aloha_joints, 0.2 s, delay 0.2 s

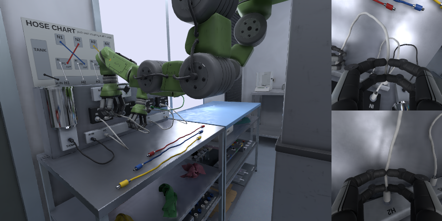R joints -10 28 33 34 163 110 67, 623 -18 889, 1 33 -94, 3 94 33, 0, tips 18 -8 132, 18 7 131, -18 9 130, -18 -10 131. L joints -4 -1 82 33 62 -150 -4, 541 164 1013, 0 0 -100, -34 94 0, 1, tips 19 9 131, 18 -8 131, -18 -6 129, -18 6 128. Torso joints 750. Base. Camera -105 571 1163, 63 -75 -18, -77 -64 -5
[-0.073, -0.020, 1.424, 0.578, 1.076, -2.612, -0.076, 0.01, 0.019, 0.009, 0.131, 0.018, -0.008, 0.131, -0.018, -0.006, 0.129, -0.018, 0.006, 0.128, -0.174, 0.488, 0.568, 0.598, 2.850, 1.928, 1.167, 0.00, 0.018, -0.008, 0.132, 0.018, 0.007, 0.131, -0.018, 0.009, 0.130, -0.018, -0.010, 0.131, 0.750, 0.000, 0.000, 0.000]

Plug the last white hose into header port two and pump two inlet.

[-0.073, -0.020, 1.423, 0.578, 1.076, -2.612, -0.076, 0.00, 0.018, 0.003, 0.127, 0.018, 0.002, 0.125, -0.018, -0.001, 0.125, -0.018, 0.001, 0.125, -0.170, 0.512, 0.559, 0.585, 2.849, 1.927, 1.157, 0.00, 0.018, 0.005, 0.122, 0.018, -0.011, 0.118, -0.018, -0.009, 0.119, -0.018, 0.009, 0.119, 0.750, 0.001, 0.000, 0.000]
